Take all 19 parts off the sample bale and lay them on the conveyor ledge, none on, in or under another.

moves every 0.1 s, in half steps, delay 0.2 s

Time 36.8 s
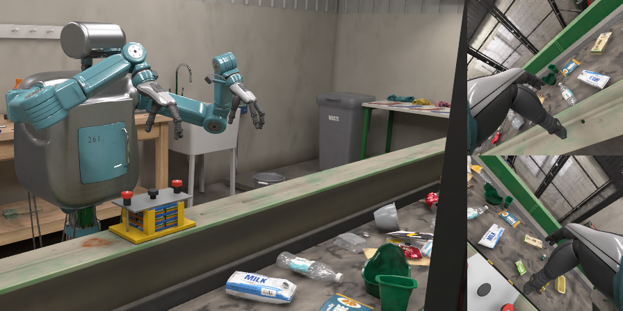C513 R454568606500600500580500440096t515488623i521606624m504606625e382550580 L512575693500600499420500559096t515512623i521394624m504394625e486582753

hold
B500505497
B501517490
B501532481
B502545474
B503552470
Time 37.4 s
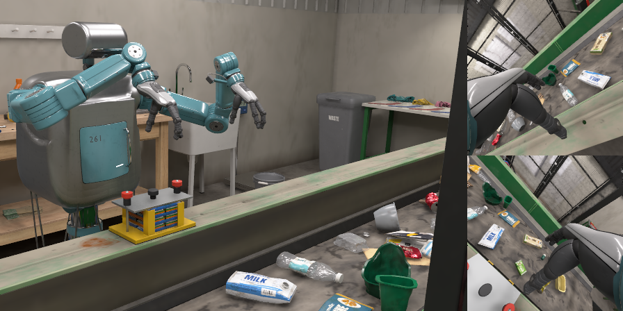C513 R455568608500600500578500438096t515488623i521606624m504606625e383550585 L516575693500600500421500562096t515512623i521394624m504394625e492582755

B503552469
B502546472
B502535479
B501520488
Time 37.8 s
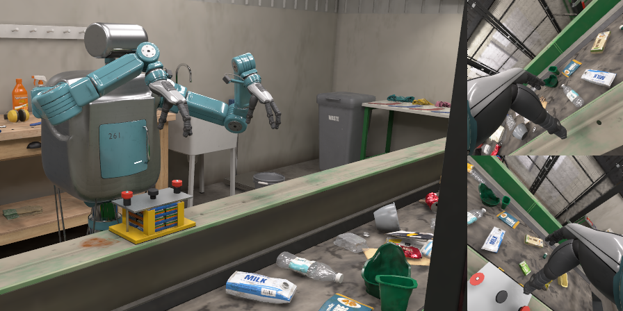C513 R463568620500600500572500431096t515488623i521606624m504606625e387550601 L531575698500600499428500569096t515512623i521394624m504394625e511582761

hold
hold
hold
hold
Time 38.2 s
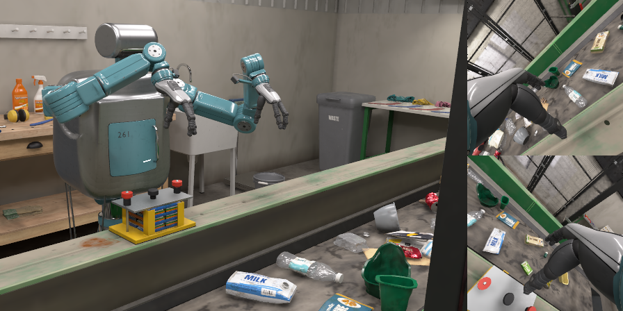C513 R463568620500600500571500430096t515488623i521606624m504606625e388550605 L533575698500600499429500570096t515512623i521394624m504394625e515582761

hold
hold
hold
hold
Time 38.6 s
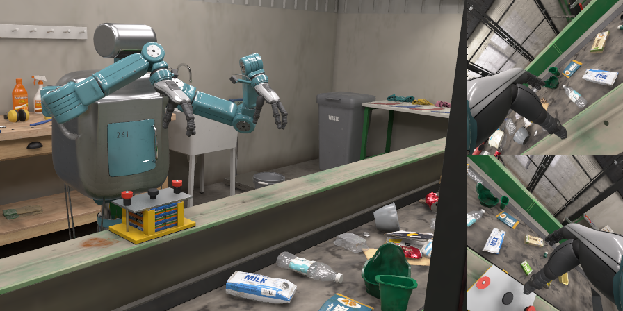C513 R463568620500600500571500430096t515488623i521606624m504606625e388550604 L533575698500600499429500570096t515512623i521394624m504394625e515582761

hold
R492510497500496500500t500502501i500498501m500498500e483496494 L486506488500502500500t500498501i500502501m500502500e502494502
R481520494500494500500t500507501i500493501m500492500e466496488 L468512472500506500500t500493501i500507501m500508500e502492504
R473528491500490500500t500511501i500489501m500488500e460506485 L446520456500510500500t500489501i500511501m500512500e504486501
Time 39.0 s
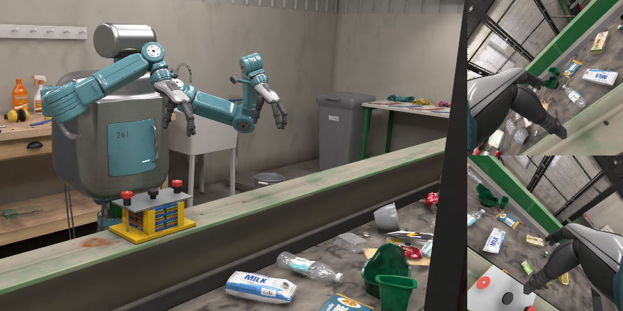C513 R462569620500600500572500431096t515489623i521605625m504605625e387550604 L531576696500600500430500571096t515511623i521395625m504395625e515582762

R470532490500488500500t500512500i500487500m500488500 L431528446500514500500t500488500i500513500m500512500e506480497
R468538488500486500500t500512500i500489500m500488500 L418536438500516500500t500488500i500511500m500512500e507476491
R462542487500484500500t500512500i500489500m500488500 L409538431498518500500t500488500i500511500m500512500e507470479
R454548484500482500500t500507500i500496500m500498500 L404538425498518502500t500493500i500504500m500502500e504480455
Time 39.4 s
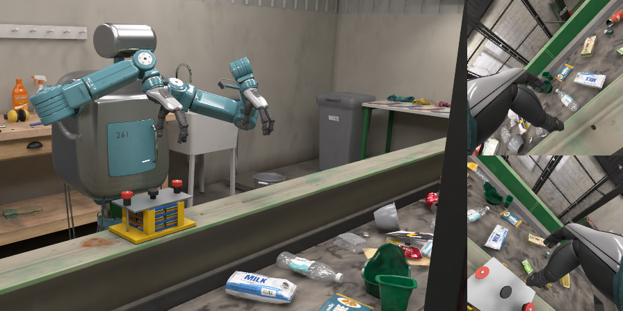C513 R457575618500600500577500437074t515502624i521591625m504592625e377553601 L518581687500600500436500577075t515498624i521409625m504408625e516578761

R451556482502480500500t501524498i500485499m500493499 L403538421498518502500t501476498i500515499m500507499e495502426
R451558482502480500500t500503500i500497500m500496500 L405540419500518500500t500497500i500503500m500504500e487518413
R449558482500480502500t501514498i500490499m500492499 L405542419500520500500t500486499i500510500m500508500e479522410
R450556484500480502500t499492500i500504500m500499500 L403540421498518500500t499508500i500496500m500501500
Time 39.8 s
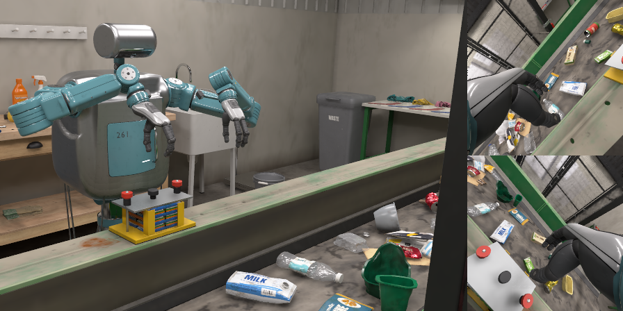C513 R446588615501600500586499450048t516518624i521579625m504583625e362561598 L495591668500600500448500585048t516482624i521421625m504417625e516577747

R452556484500480500500 L403540421498518502500t500506500
R456550485500482500500t499491501 L404540425498518502500
R462542487500486500500 L407540431500518500500
R470536490502488500500 L418534440500516500500
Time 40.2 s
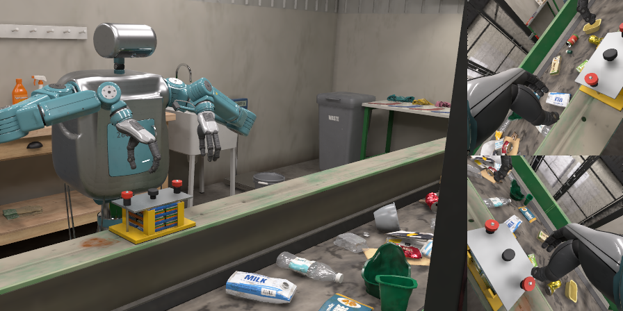C513 R437598612500600500592500461054t515513624i521582625m504582625e346566599 L477598654499600500458500591054t515487624i521418625m504418625e508582728

R473530491502490500500 L433528448498514500500
R479524495500492500500 L453522462498510500500e475504465
R484518498500494500500 L468514474498506500500e487492477
R492510499 L484506486e497488490
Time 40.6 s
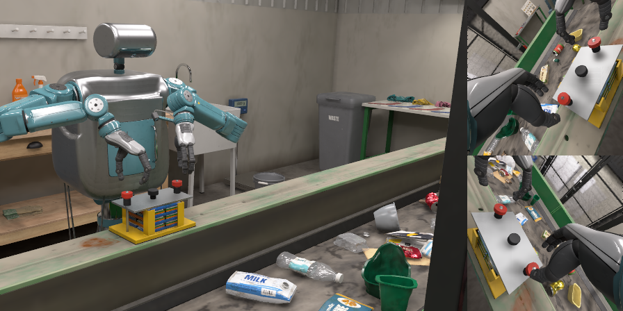C513 R431604610501600500595500468056t515511624i521582625m504582625e337567602 L463605643500600500467500595056t515488624i521418625m504417625e500584717

R498502500500498500500
R500500500
hold
hold
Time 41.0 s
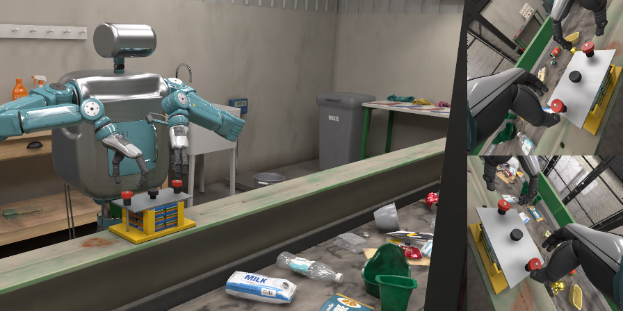C513 R430605610500600500595500470056t515511624i521582625m504582625e335567602 L460605642500600500468500595056t515488624i521418625m504417625e500582715

R501532492 L499534494
R504558483 L498562488500502500500
R510546470500502502500 L491550475
R520516463 L485516462
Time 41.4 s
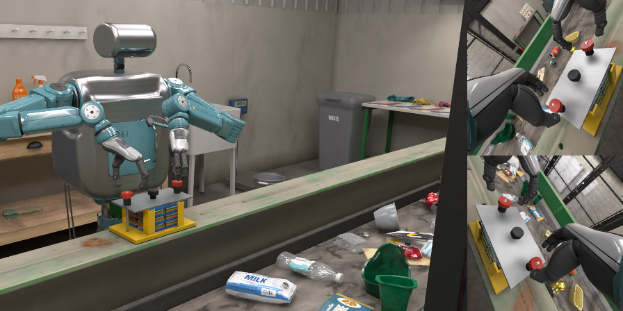C513 R430613608500600500595500470056t515511624i521582625m504582625e335569603 L460613640499600500469500595056t515488624i521418625m504417625e499586716

R526500468 L493498459
R532498482500500498500 L505498463
R533498494t501503500 L516498470
R534498502t502507500 L521498475t498496500
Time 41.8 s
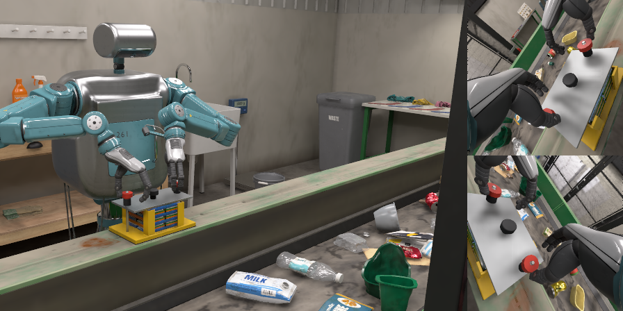C513 R434614602499600500595501469061t514506624i521582625m504582625e339571601 L459614633499600500469500595060t517492624i521418625m504417625e495586712

R532498514t505509500 L528498484t496493500
R527498525t507510500 L536498495t494492500
R516498534t510508501 L537500509t491493500
R505500540t513504501 L535502522t488498500
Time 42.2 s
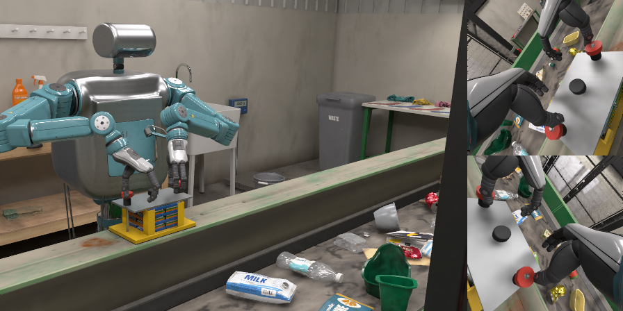C513 R440613603500600500595500469055t507512623i521582625m504582625e345572600 L462613628499600499469500595055t523487624i521418625m504417625e495585711

R490500535t512498501 L520504532t488503500
R477502525t508495501 L506504533t492508500
R471500512t499495500 L492502529t496509500
R470502502t495495500 L483500524t500508500
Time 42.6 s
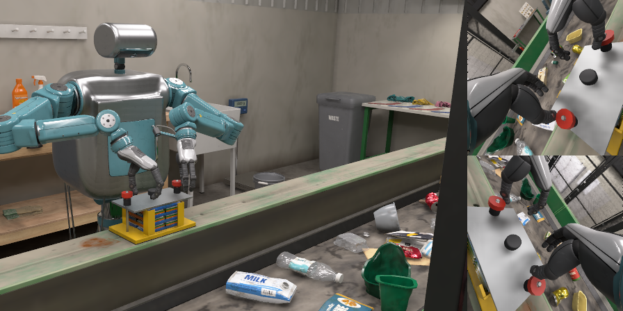C513 R439613609500600500595500469050t521517624i521582625m504582625e345572601 L467613634499600499469500595050t510482624i521418625m504417625e499586716

R474500489 L478498517t503505500
R477502477t494496500 L472498505t505504500e495496491
R486500468t492496500 L473500491t505500500e490494481
R497500464t490498500 L475502481t505499500
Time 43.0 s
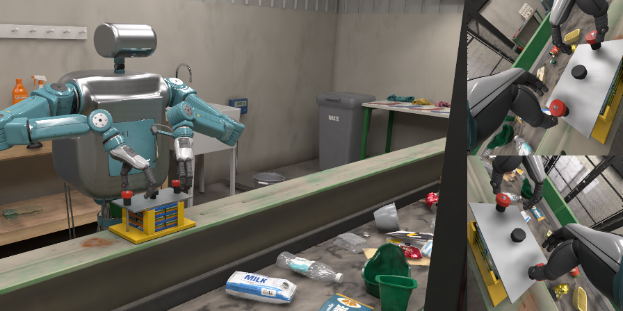C513 R434613609500600500595500469056t522511624i521582625m504582625e339571602 L463613637499600499469501595058t510491624i521418625m504417625e499586716

R514500468t490502499 L485502476t505497501
R523500477t493506499 L496500472t505494501
R529500488t496508500 L508500471t504492501
R530498498t500509500 L519500475t502490500
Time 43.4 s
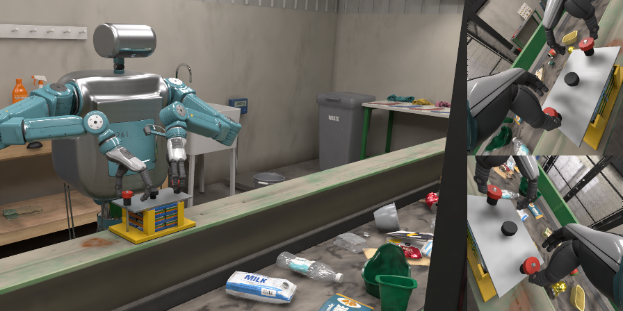C513 R435613602500600500595500469062t509505623i521582625m504582625e340571601 L459613633499600500469500595063t517496624i521418625m504417625e496585712

R530498510t503509501 L528500484t499489500
R525500521t506508501 L535500493t495489500
R516500530t509507501 L535500506t492492500
R504502534t511503501 L531502518t489497500
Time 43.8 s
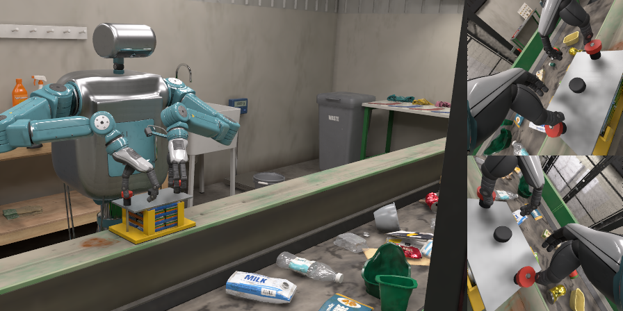C513 R440613603500600500595500469054t506514623i521582625m504582625e345572600 L462613629499600499469500595053t525485624i521418625m504417625e496585711

R492502531t512498501 L520502528t488504500
R481502527t510493501 L508504533t489509500
R471502514t507490501 L494504531t493513500
R470502504t503489500 L485502526t497515500
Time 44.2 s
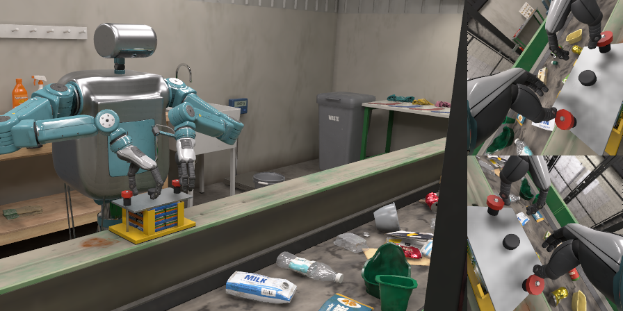C513 R439613609500600500595500469046t518521624i521582625m504582625e345573600 L467613633499600499469500595044t512476623i521418625m504417625e499585716

R480502499t499488500 L488500516t501513500
R492500497t495490500 L495500505t504510500
R498500498t494494500 Lt505502501
Rt494497500 Lt505498501
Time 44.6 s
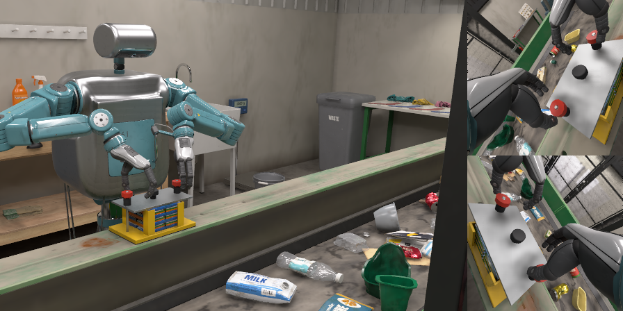C513 R435613609500600500595500469058t521509624i521582625m504582625e341572601 L465613637500600499469500595059t510492624i521418625m504417625e499586717

Rt494499500 Lt503496500
R495500495t495501500 L494500501t502496500
R490500485t495502500 L482500500t502496500
R489500475t495503500 L475500495t503497500
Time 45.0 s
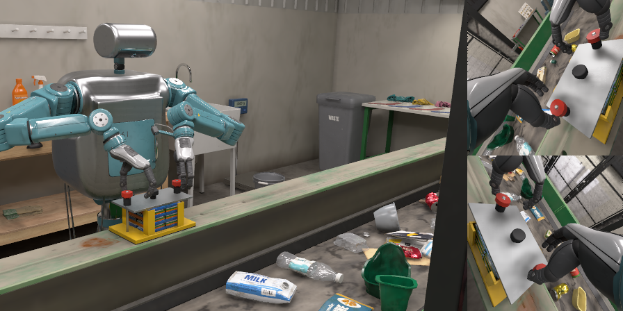C513 R435613609500600500595500469061t517507624i521582625m504582625e340572601 L465613637500600500469500595058t513491624i521418625m504417625e499586717

R494500469t494504500 L474500487t504497500
R506500467t494506500e500490498 L479498476t505496500
R517500472t495508499 L488498469t506494501
R524498483t498510499 L502498469t505492501
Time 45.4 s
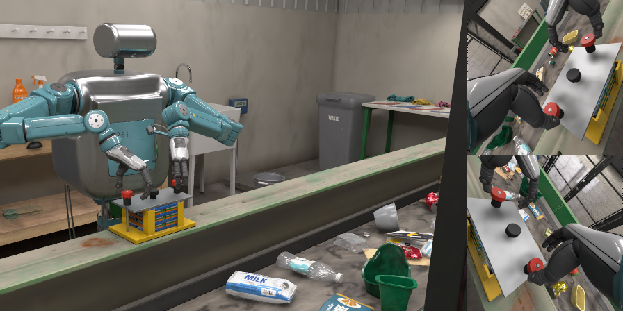C513 R433613605500600500595500469063t514504624i521582625m504582625e338570602 L460613636499600500469500595061t514493624i521418625m504417625e497586714

R530498494t501511500 L515500472t502490500
R529498506t503510500 L524502479t499490500
R526498517t505509500 L531502490t496492500
R517500526t507506500 L534502502t493495500e516492514
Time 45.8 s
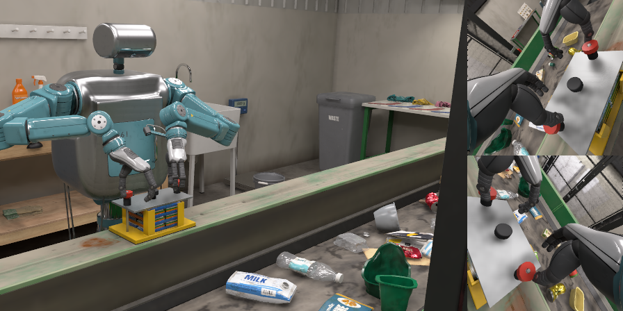C513 R439613602500600500595500469054t508513623i521582625m504582625e343571601 L461613629499600500469500595053t523486624i521418625m504417625e495585711

R508502533t509502501 L534502514t490499500
R496502535t509497501 L525502523t489504500
R486502530t509493502 L512504531t490509500
R476502519t506490501 L500504530t493512500
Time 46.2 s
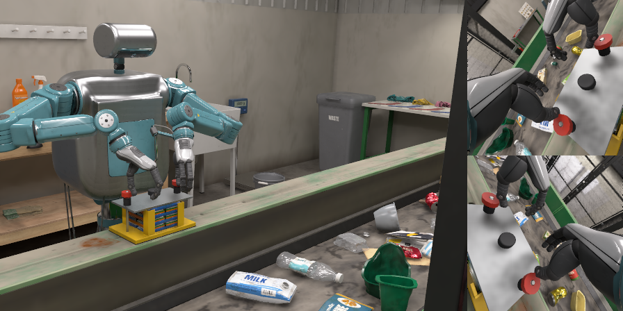C513 R440613607500600500595500469045t514522623i521582625m504582625e345571600 L467613631499600499469500595045t517477624i521418625m504417625e498584714

R471504508t503489501 L487502526t497513500
R471504496t499489500 L478500519t500512500
R476502485t496490500 L473500509t502507500
R485500476t495493500 L473500497t504504500
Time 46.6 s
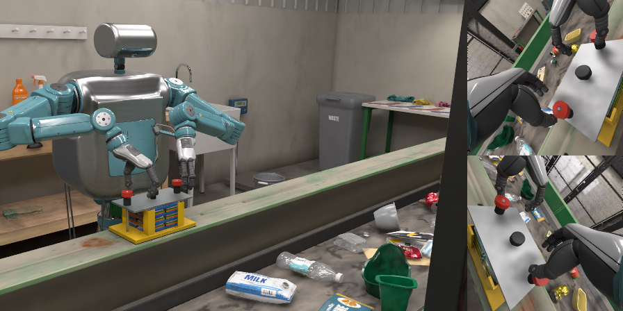C513 R435613610500600500595500469054t522513624i521582625m504582625e341571601 L465613637499600499469501595057t509489624i521418625m504417625e500586717

R494500470t494496500 L476500487t505500500
R504500469t492500500 L481500480t505497500
R515500474t492504500 L491500473t505494501
R524500483t493508500 L502500471t503492501
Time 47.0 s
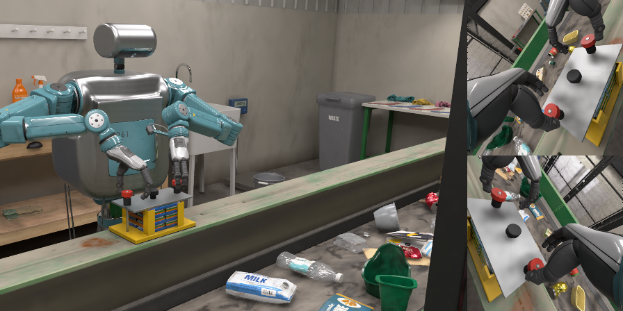C513 R434613605500600500595500469065t519502624i521582625m504582625e338570602 L460613635499600500469500595063t513495624i521418625m504417625e497586713

R531498492t495511500 L515500472t502490501
R532498502t499513500 L526500479t500488500
R530498514t504514501 L535500488t497488500
R523498525t508512501 L536500501t493490500
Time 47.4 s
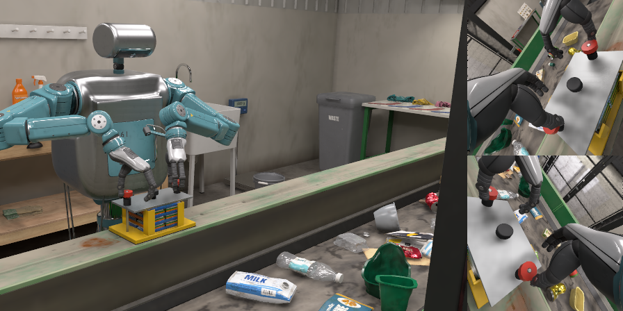C513 R438613602500600500595500469060t506507623i521582625m504582625e343571601 L461613629499600500469500595058t523490624i521418625m504417625e495585711

R512500533t511509501 L536500514t490495500
R498500534t512503501 L525502525t489501500
R484502530t511497501 L512502531t491506500
R476502519t507494501 L498502531t494509500
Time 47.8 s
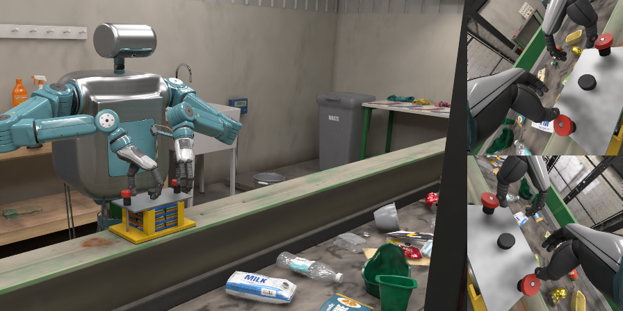C513 R440612608500600500595500469045t515522624i521582625m504582625e346572600 L467613632499600499469500595045t515477624i521418625m504417625e498585714

R471502508t504491501 L487502528t497511500
R476500499t500491500 L484502520t500512500
Rt497490500 Lt503511500
Rt494491500 Lt505508500
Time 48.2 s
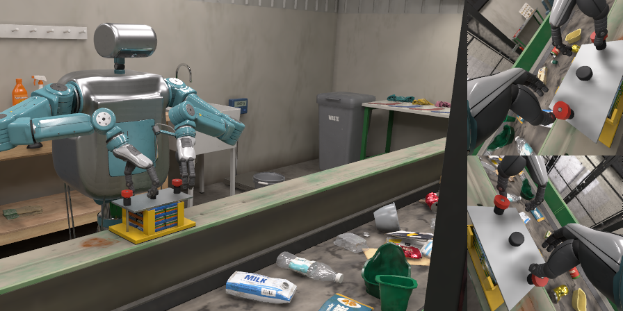C513 R436612610500600500595500469051t523516625i521582625m504582625e341571601 L465613637499600499469501595055t509488624i521418625m504417625e499586717

Rt493493500 Lt505503500
Rt492495500 Lt503498500
Rt492497499 Lt502496500
Rt492498499 Lt502496501
